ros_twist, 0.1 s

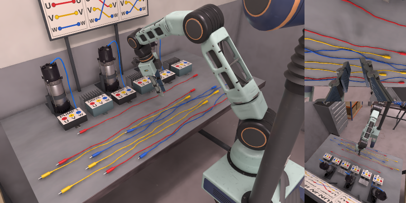R 523 -27 122, -16 -29 -94, 54 -82 16, 27. Base. Camera -204 596 715, 65 -51 -56, -63 -77 -4

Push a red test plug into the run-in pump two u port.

twist: {linear: {x: 0.115, y: -0.265, z: 0.007}, angular: {x: -0.34, y: 0.36, z: 0.83}}
gripper: {position: 0.024}
cmd_vel: {linear: {x: 0.000, y: 0.000}, angular: {z: 0.00}}
